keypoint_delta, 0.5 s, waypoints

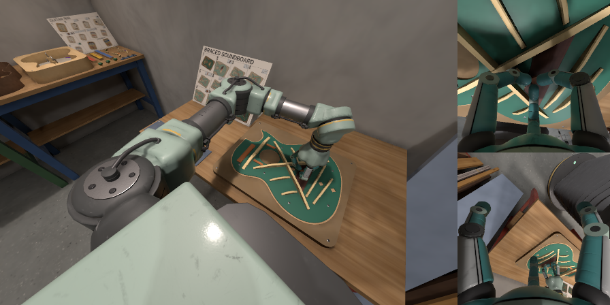R 428 311 -72, 0 100 0, -91 0 42, 142, tips 0 -82 147, 71 41 147, -71 41 147. L 277 497 319, 0 100 0, 99 0 14, 11, tips 0 14 132, 12 -6 132, -11 -6 133. Base. Head 45 50. Camera 530, 0 77 64, 100 0 0

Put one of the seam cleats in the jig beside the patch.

R500500500499499498501500502i500500500m500500500 L501507500490499499511499502t500498499i497503498m504502497 B500500500
